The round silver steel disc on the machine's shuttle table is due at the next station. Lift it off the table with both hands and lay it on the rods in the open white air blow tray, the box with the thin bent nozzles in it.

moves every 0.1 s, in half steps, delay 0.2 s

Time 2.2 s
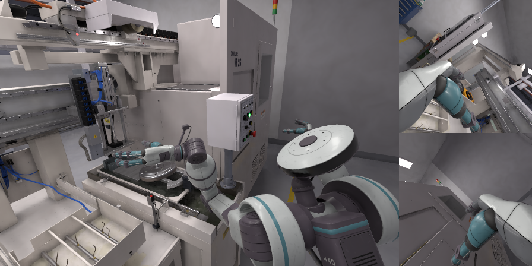C520 R652603551443500582579471555119t521487652i530630654m506630655e712708454 L431576422411501545545501589119t521513652i530370654m506370654e512679469

hold
R500496500e488504503 L500496500
R500488500e463512509 L501488498e488494492
R501476498e444510511 L499478497e482486487
R499466497e439500512 L499470497e483478485
R499458497e441488512 L501460498e486468487
R500450500e441478517 L501450498e485456489
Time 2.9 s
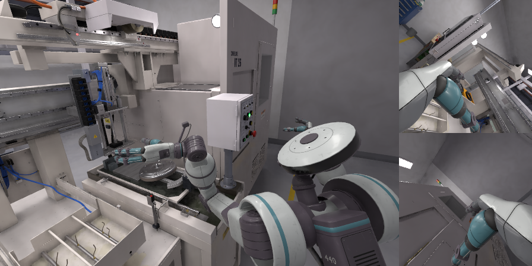C520 R652599551443500582579471555119t521487652i530630654m506630655e705709456 L431572422410501545545501590119t521513652i530370654m506370654e510678468

R500446500e445470519 L501446498e486450491
R498450499e455468512 L500450500e491454491
R498456499502500501500e464470505 L500456500502500501500e495460491
R500460500e471472502 L500462500e499466493
R502462501e471470504 L500460500e496464494
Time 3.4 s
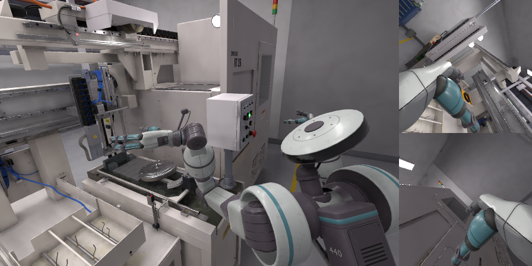C520 R652585550443500582579471555119t521487652i530630654m506630655e690703460 L432559421410501545545501590119t521513652i530370654m506370654e507666465

R500462500e471468504 L500460500e496462494
R498462499e472468503 L501462498e499464493
R500462500e473466501 L501464498e502466492
R500460500e472464503 L500460500e499462493
R500460500e473464501 L500460500e499462493
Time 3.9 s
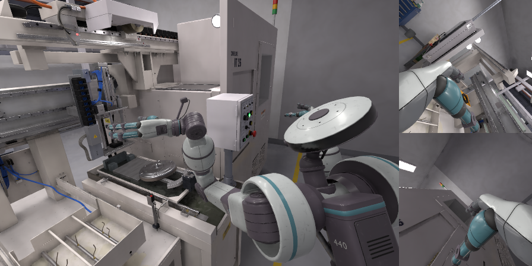C520 R652574550443499582579471554119t521487652i530630654m506630655e683694461 L432548421410500544544500590119t521513652i530370654m506370654e506656463

R500458500e473462501 L500458500e499460493
R500458500e471462500 L500458500e502460492
R501458498e471462500 L498458499e502460492
R501460498e472462498 L500460500e502462490
R500460500e470462497 L501460498e505462489
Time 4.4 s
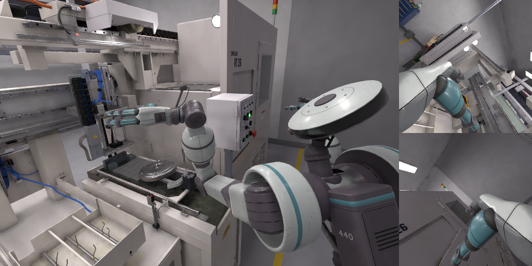C520 R652563550443499582579471554119t521487652i530630654m506630655e675684462 L432537421410500544544500590119t521513652i530370654m506370654e506646461

R499460502e469462495 L501462498e506464487
R497460501e466460493 L500460500e507464485
R498462499e461460489 L499462502e508466484
R500470500e460464481 L498468504e512472479
R499482502498500499500e461472475 L498480504e514484475
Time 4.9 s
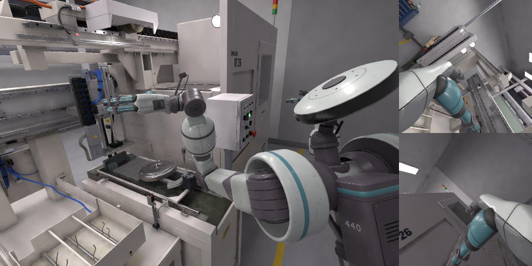C520 R652551550443499582579471554119t521487652i530630654m506630655e667673461 L432525421410500544544500590119t521513652i530370654m506370654e507636458

R498496504e464484483 L498492504498500499500e508494482
R497506505e472498494 L499502506e502502492
Re486502502
R502494501500500500500
hold
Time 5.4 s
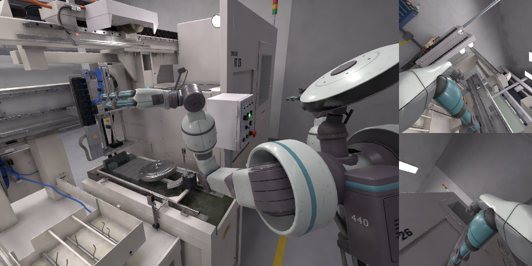C520 R651550551443500582579471555119t521487652i530630654m506630655e658668456 L431523422410501544544501590119t521513652i530370654m506370654e510633453

hold
R471480486506500496500t500502501i500498501m500497500e524496500 L494476513493488506500t500498501i500502501m500503500e449512472
R441464479514498493500t500504501i500497501m500498500e527494504 L487456533485476513500t500495501i500503501m500502500e403520444
R428460475516498490500t500515504i500490503m500495501e499494506 L482452538482472516500t500499500i500501500m500501500e411518445
R429460473516498490500t500505501i500497501m500498500e478494510 L485458537483472518500t500498500i500503500m500503500
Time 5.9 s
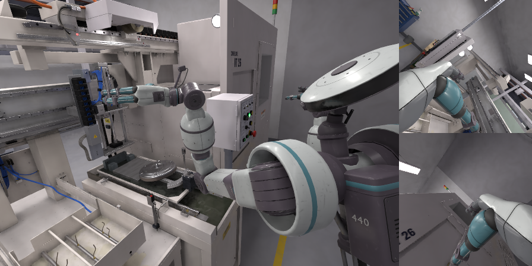C520 R648547549443499582578468554119t521488652i530628654m506629654e659668457 L431519424408499539539506592119t522512652i530372654m506371654e506634451

R433458469517498492500t500503500i500498500m500496500e473494510 L495456535484474521500t500496500i500505500m500505500
R437466469517498492500i500499499m500496500e493494510 L501460536481474522500t500493501i500506500m500505500
R436462466517496492500i500499499m500496500e498492510 L501462536481476522500t500493500i500506500m500505500
R435462465517496492500t500502500i500497499m500496500e487492509 L501468536483476523500t500494500i500506500m500505500
R434462462517496492500t500505500i500497500m500496500e489490510 L500470533482478525500t500495500i500505500m500505500
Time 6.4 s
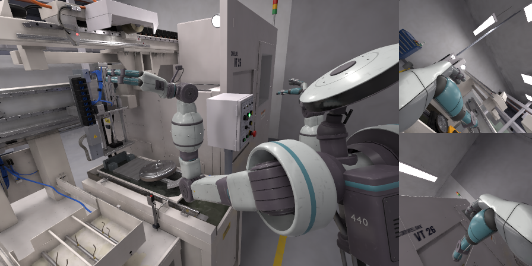C520 R629536541442492581574454549107t521495653i530622655m506623655e657666459 L429507433402487515511526596107t522505653i530379654m506377654e489637440

R436468462517496492500t500502500i500496500m500494500e498492510 L501476536480478524500t500495500i500505500m500505500
R440466459518496491500t500493499i500495500e490492511 L505476536480478524500t500495500i500505500m500505500
R440468459518498491500t500490498i500494500m500495500e499488513 L507478536480480524500t500495500i500505500m500505500
R439468456517498492500m500495500e499488513 L505480537479480526500t500495500i500505500m500505500
R438470453517496492500i500496500m500494500e490490511 L505484537479480526500t500495500i500505500m500505500
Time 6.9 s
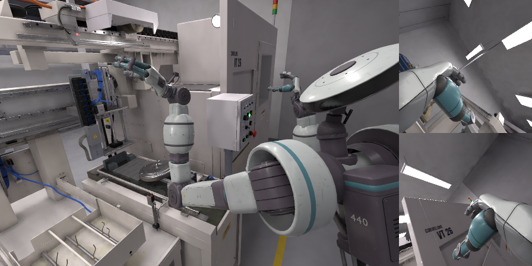C520 R612526530438484577569441543102t521493654i530615655m506616655e654663462 L430499442406467497483542589090t522497653i530388654m506385654e476638430

R436472453517496492500i500496500m500495500e497488512 L503488537478480523500t500495500i500505500m500505500
R439474452519496493500i500495500m500495500e511482518 L506490538477482525500t500495500i500505500m500505500
R443476451519496493500i500496500m500495500e505484518 L509492537477482525500t500495500i500504500m500505500
R441480451518496491500i500495500m500495500e486490511 L508496539477482525500t500495500i500505500m500505500
R438476449518496491500i500496500m500495500e476490509 L505496537477482525500t500495500i500505500m500505500
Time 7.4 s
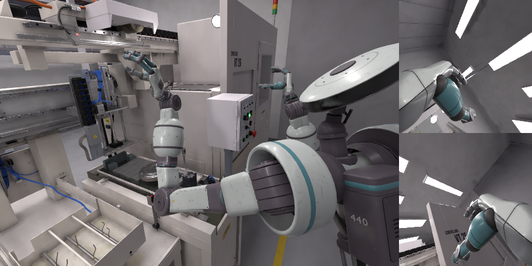C520 R594519517436476573563430533098t521490653i530608655m506608655e653659466 L432495453417445489456552573075t522489653i530396654m506392654e464636417

R438482449517496492500i500494500m500495500e490484513 L502502538476482522500t500496500i500505500m500505500
R439484447518498491500m500495500e496484514 L504504539476482522500t499496500i500505500m500505500
R442486449518498491500i500495500m500495500e506476520 L508504539476482524500t500496500m500505500
R440488448517496492500i500495500m500495500e512470526 L506508538476482524500t500499500i500501500m500501500
R439494447516496490500t500507502i500497500m500498500e500478520 L504512539476482524500t500491499i500506499m500503499
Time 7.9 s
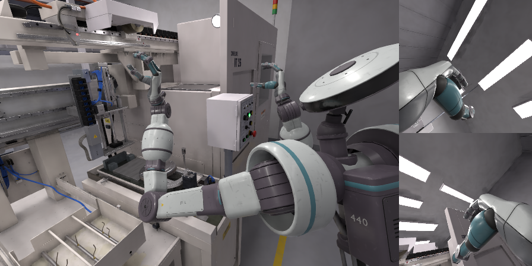C520 R578513503432471567557421522090t521490653i530601655m506600655e649656469 L435495464433426489433553552061t521483653i530403654m506400654e452632404

R436494448516496490500t500519503i500491499m500495499e484486510 L503512537476482524500t500499500i501500500m500502500
R435498450516496490500t500504500i500499500m500499500e481488509 L501516536476482524500t500495500i500503500m500503500
R435502450516496490500t500501499e500474520 L502520534476482524500t500503501i500497501m500501501
R436508453516498490500t500499498e506470525 L503522537476482524500
R437510455517498488500t500506499i500501500e492478516 L505520536477482525500
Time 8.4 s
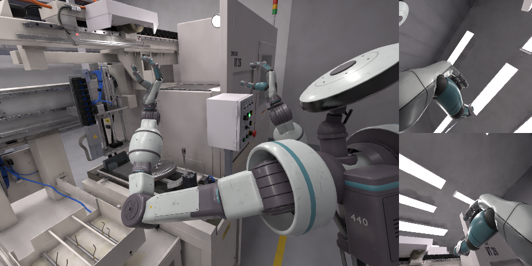C520 R560512488428467561549414511074t521501655i530594654m506595655e646650474 L437499475453412497415545527052t522477653i530406654m506404654e443625390

R432514457515496487500t500509500e485486508 L503526537477482525500t500501500
R431516459512496488500t500510500e497468521 L502528534476482524500
R432522462510498487500t500511500e502464523 L501530531476482524500
R433530469510498487500t500511500e492480512 L503534532477482525500
R431530472509498486500t500506499i500495499m500498499e480492504 L503532532477484525500
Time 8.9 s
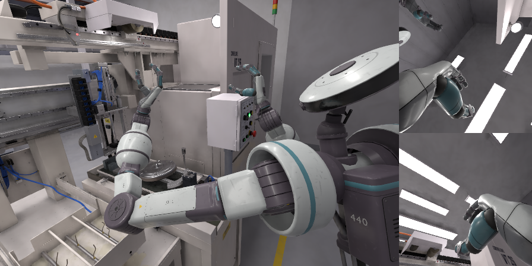C520 R542516476424467556540408500066t522509654i530596655m506596655e644644478 L438506485473404511404527503055t521480653i530404655m506404655e435616377

R431536477507498485500t501517498i500487498m500494498e479496501 L503538532477484527500
R431538479507498485500t500501500i500501500m500501500e480498500 L502540529478482527500
R432542484505498485500t499500501e481500498 L502544529478484527500
R434544489504498486500t499495501e483500499 L503544528478484527500
R437548493502498486500 L503548528478484527500
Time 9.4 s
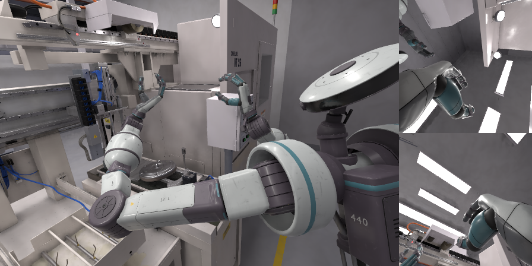C520 R523525469420472553528404493049t522523653i530591654m506594654e639642479 L439517495494404527401502484055t521480653i530404655m506404655e431606367

R438550495500500485500 L501550527478486529500
R439552498500500487500e483504494 L500554524478486529500
R439554503498500486500e486502496 L499556522478486529500
R443556504498500486500e486504496 L501562522478488529500
R445556505497500488500e485506495 L500564520478488529500
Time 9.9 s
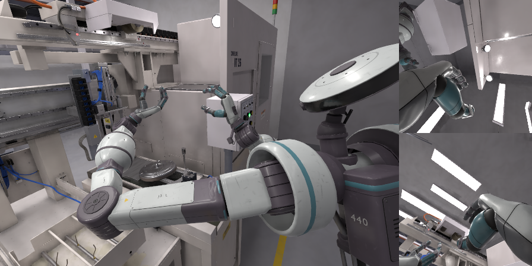C520 R505540468417482553516402491056t521520654i530596654m506596655e633643478 L440532502514412546408471473055t521480653i530404655m506404655e428598359

R445560510495500487500e485506493 L498568519478488529500
R448558511493500486500e485504493 L497568516478490529500
R450562512493502486500e486508491 L495572515478490529500
R451564515492502488500e485508491 L495574515477490531500
R453564516492502488500e485508491 L493574510477492531500
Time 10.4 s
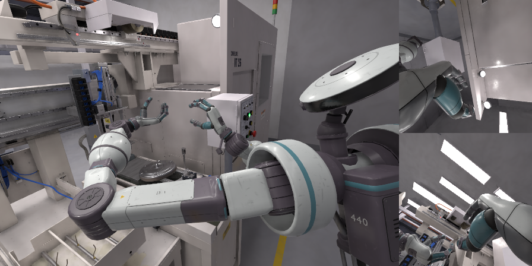C520 R490556470416495554504400496056t521520654i530596654m506596655e629645476 L440551508530429564423442472055t521480653i530404655m506404655e427591354

R455564516491502487500e485510489 L489578508477494531500
R457564517490502489500e484510488 L489580506477494531500
R457564517490502489500e484510488 L488582503475492530500
R458568518488504488500e482512487 L485584500476492528500
R460568519487504490500e483510485 L482584496476494528500
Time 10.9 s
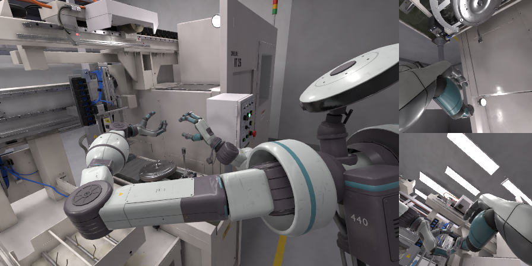C520 R478574475417508556493400503056t521520654i530596654m506596655e624648472 L438574511542455579445418482055t521480653i530404655m506404655e427588352

R462568520487504490500e483512483 L481586493475496530500
R464566521485504489500e482512483 L479584493475496530500
R467570520485506491500e480514482 L477588487473494529500
R467570520485506491500e478514481 L473584483474494528500
R466570517485506491500e479504488 L472582480474496528500
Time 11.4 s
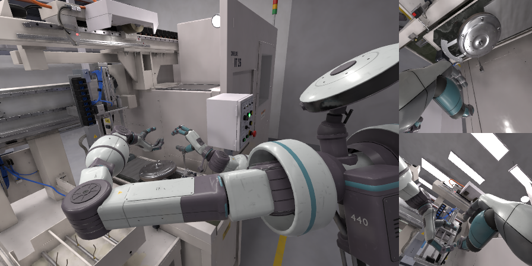C520 R468592480420521557484402515056t521520654i530596654m506596655e619652468 L434596509547483587468405498055t521480653i530404655m506404655e427586350

R467570518484508492500e481482509 L470582479473496529500
R468570521482508492500e482462525 L469582477473496529500
R468572521480508491500e478456527 L468582474474496528500
R470570517479510493500e473454525 L467574471475496526500
R471574515479512493500e468458521 L466570469475496526500
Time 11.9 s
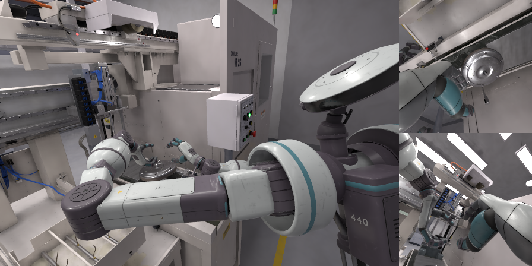C520 R458614486427537557478408532056t521520654i530596654m506596655e614650467 L424623503543519588496403523055t521480653i530404655m506404655e427585350

R472572513477512493500e463458514 L466564469475496526500
R474566512476512495500e461462508 L470562470476496524500
R485538508485510495500e474476503 L482536483486496516500
R496514500e488492501 L495514496
hold
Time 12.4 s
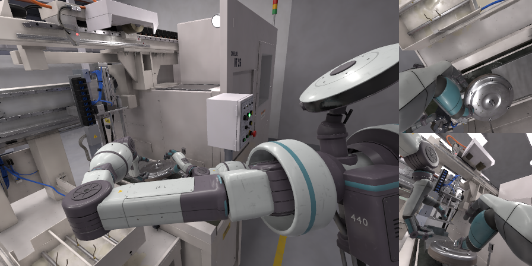C520 R451633490435552555479417552056t521520654i530596654m506596655e605639472 L415642494533546582517411543055t521480653i530404655m506404655e427586350

hold
hold
R499500502
L500502500
R499500502
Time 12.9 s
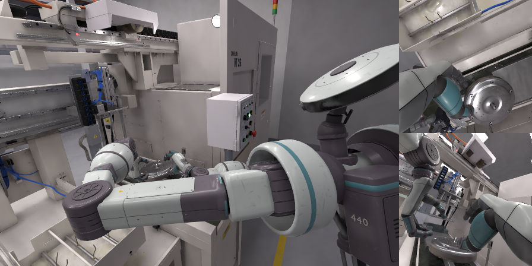C520 R451634490436553556478418553056t521520654i530596654m506596655e604638472 L415642494532547582517412544055t521480653i530404655m506404655e427586350

R499500502
hold
hold
L512536521500512500500
L523570540500522500500
L521578536498516499500
